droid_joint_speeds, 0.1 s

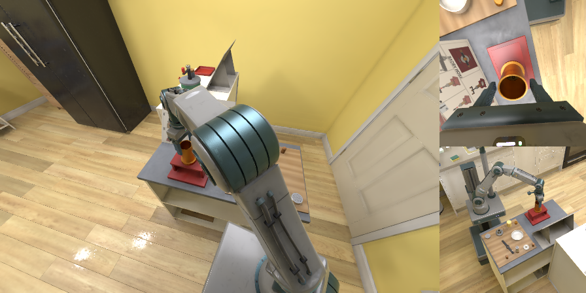R joints -76 31 -23 83 13 68 146, 335 487 994, 0 0 -100, -100 9 0, 73. Torso joints 455. Camera -3 182 1465, 62 26 -74, 39 -92 0

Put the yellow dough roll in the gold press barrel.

[0.06, -0.37, 0.04, 0.24, -0.16, 0.09, -0.48, 0.34, 0.000]
